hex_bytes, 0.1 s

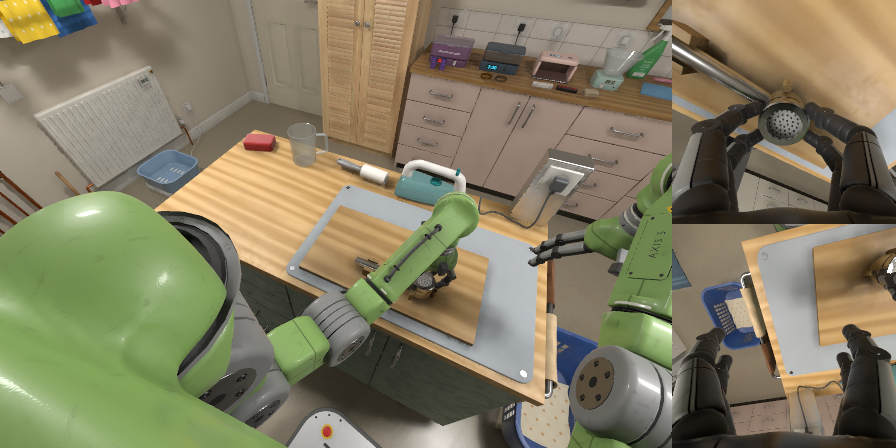R 479 492 284, 0 100 1, -80 -1 60, 126, tips 18 -74 147, 18 74 147, -18 74 147, -18 -74 147. L 227 648 359, 0 100 0, 100 0 9, 45, tips 19 30 146, 18 -31 146, -18 -31 146, -18 31 147. Base. Camera 727, 0 76 65, 100 0 0

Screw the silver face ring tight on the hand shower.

8008008008008008000008008008008008008008008008008008008007FB8007FF7FF800737A128008008008007F48028007F3802800800800800800800
